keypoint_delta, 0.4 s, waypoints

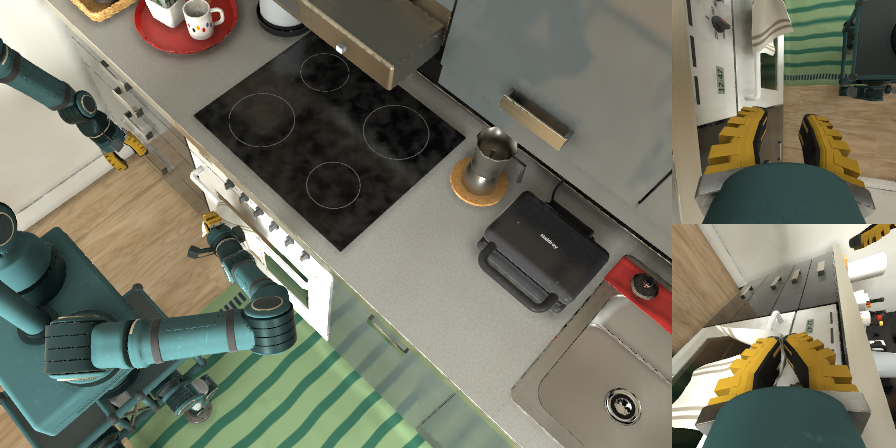R -288 1427 718, -49 33 80, -5 -93 36, 1. L -495 1333 856, 42 90 -12, -77 28 -57, 37. Camera 2226, 3 89 45, 100 -3 0

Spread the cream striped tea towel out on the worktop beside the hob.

R513426503483491493497487502 L471527475562468483533470500
